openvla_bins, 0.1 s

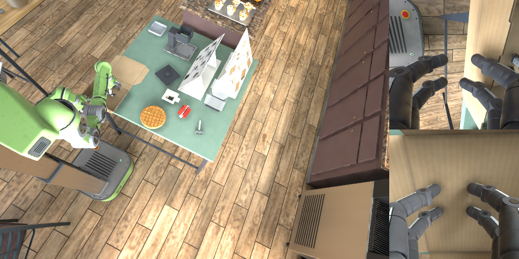R -575 -277 1439, -10 37 92, -42 83 -38, 33, tips 18 -24 147, 18 25 146, -18 25 146, -18 -24 147. L -687 -147 1302, 1 14 99, 43 -89 13, 30, tips 19 30 147, 18 -16 144, -18 -17 145, -18 16 144. Base. Camera 2064, 11 -37 -92

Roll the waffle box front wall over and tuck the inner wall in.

128 128 128 128 128 128 73 128 128 128 128 128 128 128 128 128 128 128 128 130 124 130 130 129 128 138 128 138 129 128 132 128 128 132 128 128 124 128 128 128 128
